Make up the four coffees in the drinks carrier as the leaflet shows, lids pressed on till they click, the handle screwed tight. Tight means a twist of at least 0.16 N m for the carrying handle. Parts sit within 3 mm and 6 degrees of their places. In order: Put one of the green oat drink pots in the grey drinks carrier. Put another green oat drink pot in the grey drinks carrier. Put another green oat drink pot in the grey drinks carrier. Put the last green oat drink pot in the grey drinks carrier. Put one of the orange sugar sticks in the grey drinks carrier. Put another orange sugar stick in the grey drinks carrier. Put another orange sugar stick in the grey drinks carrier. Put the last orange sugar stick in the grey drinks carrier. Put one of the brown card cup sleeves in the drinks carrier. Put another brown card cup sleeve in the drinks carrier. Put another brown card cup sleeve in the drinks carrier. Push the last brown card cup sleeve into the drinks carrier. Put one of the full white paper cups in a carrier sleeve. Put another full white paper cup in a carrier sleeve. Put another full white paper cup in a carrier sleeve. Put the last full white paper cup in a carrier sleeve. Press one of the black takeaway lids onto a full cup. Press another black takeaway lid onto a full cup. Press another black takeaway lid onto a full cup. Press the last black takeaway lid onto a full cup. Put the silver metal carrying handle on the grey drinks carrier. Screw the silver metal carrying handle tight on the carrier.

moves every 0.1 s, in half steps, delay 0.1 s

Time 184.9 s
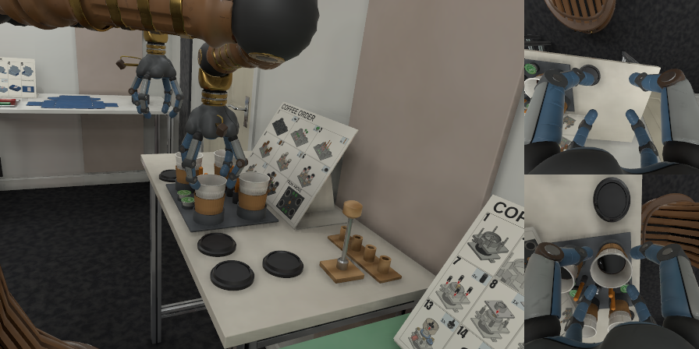C519 R475579475500600500412500548097t500442678i558500679m500558679r442500679e502490376 L418561568500600500403501524092t500556679i556500679m500444679r444500679e330489624

R520476423500500500500e473476416
R524518408e464502407
R526546407
R522564418
R515578441
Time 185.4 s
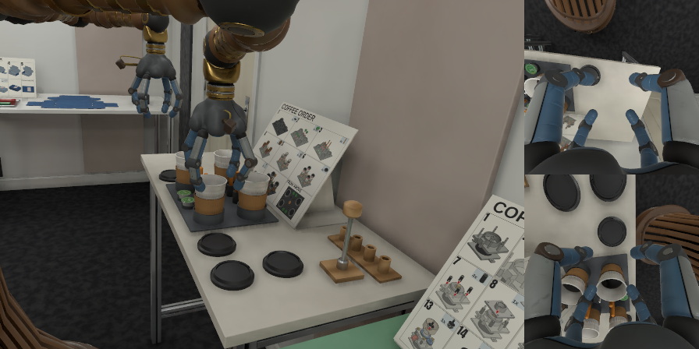C519 R481577455500600501412500548097t500442678i558500679m500558679r442500679e493486353 L418561568501600500403501524092t500556679i556500679m500444679r444500679e330489624

R510586460
R503580479
R499564489e500532504
R498534496e502516505
R497508499
